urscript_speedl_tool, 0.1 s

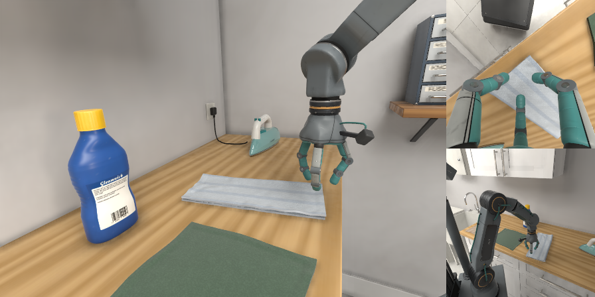R 208 224 470, 0 100 0, -100 0 5, 45, tips 0 -31 148, 26 15 147, -26 15 147. Camera 304, -2 28 96, 100 6 0

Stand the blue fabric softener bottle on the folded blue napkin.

speedl(in_tool([0.000, 0.000, 0.000, 0.00, 0.00, 0.00]), a=5)
rq_move(0)
set_thumb([0.000, -0.268, -0.101])
set_index([0.224, 0.122, -0.082])
set_middle([-0.224, 0.116, -0.082])
